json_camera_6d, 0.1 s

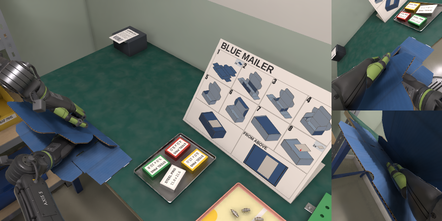R -316 152 934, 20 48 85, 21 -87 44, 30, tips 56 103 74, 27 144 96, 4 153 102, -18 145 97, -40 123 86. L -312 59 852, -19 81 56, -77 23 -59, 0, tips 64 -96 80, 23 -81 105, 4 -84 111, -13 -78 106, -31 -68 91. Base. Camera 1506, 0 -73 -69
{"right": {"position": [-0.316, 0.152, 0.934], "rotation": [-0.956, -0.091, 0.278, 0.210, -0.874, 0.438], "gripper": 0.030, "thumb": [0.056, 0.103, 0.074], "index": [0.027, 0.144, 0.096], "middle": [0.004, 0.153, 0.102], "ring": [-0.018, 0.145, 0.097], "little": [-0.040, 0.123, 0.086]}, "left": {"position": [-0.312, 0.059, 0.852], "rotation": [0.605, 0.545, -0.580, -0.774, 0.233, -0.589], "gripper": 0.000, "thumb": [0.064, -0.096, 0.080], "index": [0.023, -0.081, 0.105], "middle": [0.004, -0.084, 0.111], "ring": [-0.013, -0.078, 0.106], "little": [-0.031, -0.068, 0.091]}, "base": [0.000, 0.000, 0.000]}

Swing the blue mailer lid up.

{"right": {"position": [-0.316, 0.161, 0.937], "rotation": [-0.957, -0.082, 0.279, 0.213, -0.851, 0.481], "gripper": 0.015, "thumb": [0.057, 0.104, 0.074], "index": [0.027, 0.136, 0.105], "middle": [0.006, 0.145, 0.110], "ring": [-0.018, 0.145, 0.097], "little": [-0.040, 0.122, 0.086]}, "left": {"position": [-0.305, 0.072, 0.874], "rotation": [0.605, 0.544, -0.581, -0.780, 0.262, -0.568], "gripper": 0.000, "thumb": [0.064, -0.096, 0.079], "index": [0.023, -0.081, 0.105], "middle": [0.005, -0.084, 0.111], "ring": [-0.013, -0.078, 0.106], "little": [-0.031, -0.068, 0.091]}, "base": [0.000, 0.000, 0.000]}
